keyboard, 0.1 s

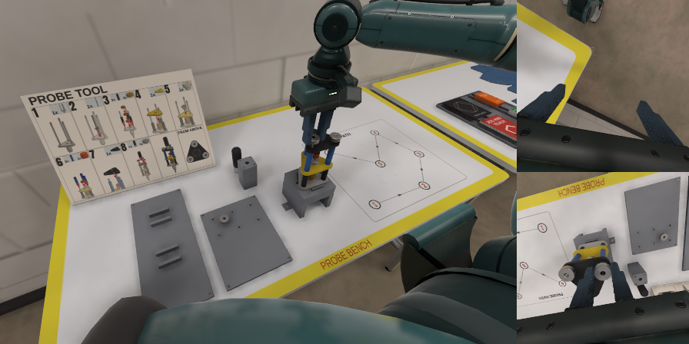R 116 305 402, 0 100 0, -90 0 -43, 24. L -433 388 -14, 0 100 0, -74 1 -68, 110. Base. Head -26 46. Camera 1355, 0 72 70, 100 0 0

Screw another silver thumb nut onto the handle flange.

R> f1 s1 x24
